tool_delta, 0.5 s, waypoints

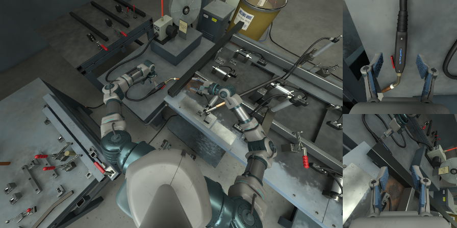R 143 613 453, -68 45 58, 13 -70 70, 50. L -157 842 613, 1 100 0, -68 0 73, 70. Base. Camera 952, 0 93 37, 100 0 0

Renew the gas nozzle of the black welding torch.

R500500500 L496504593500500501500 B500500500
